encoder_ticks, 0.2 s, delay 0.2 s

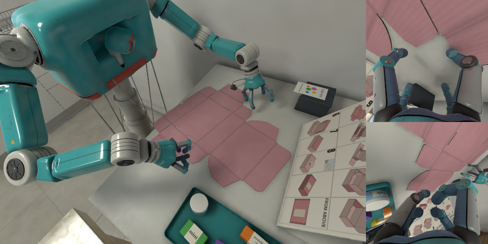R joints 32 39 -32 100 64 -60 -19, 518 -147 99, 37 60 -71, 37 60 71, 5, tips 0 0 123, 19 0 91, 0 19 91, -19 0 91. L joints 38 29 -24 76 31 -78 24, 601 290 35, 41 -1 -91, -91 2 -41, 98, tips 0 55 123, 56 0 123, 0 -56 123, -56 0 123. Torso joints 501. Base. Camera 720 -349 605, -45 47 -76, 80 59 -11
2415,2488,1685,3181,2779,1363,1831,5,0,0,123,19,0,91,0,19,91,-19,0,91,2480,2373,1777,2917,2396,1161,2318,98,0,55,123,56,0,123,0,-56,123,-56,0,123,501,0,0,2048

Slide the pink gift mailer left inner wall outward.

2415,2488,1685,3181,2779,1363,1831,6,0,0,123,19,0,92,0,19,91,-20,0,90,2448,2386,1781,2972,2393,1145,2331,101,0,59,123,56,0,123,0,-56,123,-56,0,123,501,0,0,2048
